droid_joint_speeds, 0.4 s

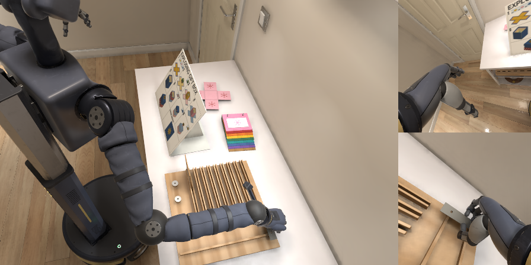R joints -38 53 44 81 60 -48 4, 308 -730 35, 1 0 -100, 81 -59 1, 10, tips 17 29 107, 18 63 108, 6 45 64, -10 42 58, -22 41 52. L joints 61 124 -41 142 102 -59 30, 317 374 342, 0 0 -100, -100 0 0, 96, tips 15 12 123, 21 -106 124, 4 -106 125, -13 -107 122, -28 -104 102. Torso joints 719. Base. Camera -168 -729 1002, 50 38 -78, 66 -75 6

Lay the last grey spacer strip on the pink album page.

[0.01, 0.04, 0.01, -0.04, 0.09, -0.02, -0.10, 1.00, 0.000, 0.000, 0.000, 0.000, 0.000, 0.000, 0.000, 0.000, 0.000, 0.000, 0.000, 0.000, 0.000, 0.000, 0.000, 0.00, 0.00, 0.00, 0.00, 0.00, 0.00, 0.00, 0.00, 0.000, 0.000, 0.000, 0.000, 0.000, 0.000, 0.000, 0.000, 0.000, 0.000, 0.000, 0.000, 0.000, 0.000, 0.000, 0.000, 0.000, 0.000, 0.000]
